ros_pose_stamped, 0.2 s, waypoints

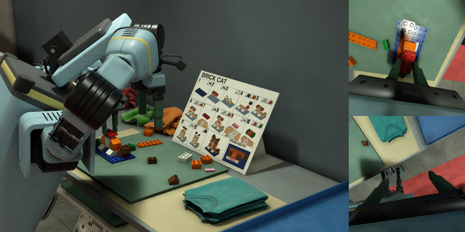R 316 -294 1139, 0 0 -100, 0 -100 0, 110. L 368 296 901, 0 0 -100, -98 -19 0, 31. Base. Camera -165 -1648 1613, 36 88 -31, 92 -38 -1
right_pose: {position: {x: 0.3164, y: -0.2937, z: 1.1392}, orientation: {x: -1.000, y: 0.000, z: 0.000, w: 0.000}}
right_gripper: {position: 0.1100}
left_pose: {position: {x: 0.3680, y: 0.2964, z: 0.9010}, orientation: {x: 0.771, y: -0.637, z: 0.000, w: 0.003}}
left_gripper: {position: 0.0309}
base: {forward: 0.0000, left: 0.0000, turn_left: 0.000}

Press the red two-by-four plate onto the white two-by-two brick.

right_pose: {position: {x: 0.3166, y: -0.2938, z: 1.1391}, orientation: {x: -1.000, y: 0.000, z: -0.001, w: 0.000}}
left_pose: {position: {x: 0.3696, y: 0.2946, z: 0.8955}, orientation: {x: 0.771, y: -0.637, z: 0.000, w: 0.003}}
left_gripper: {position: 0.0210}
base: {forward: 0.0001, left: 0.0001, turn_left: 0.000}
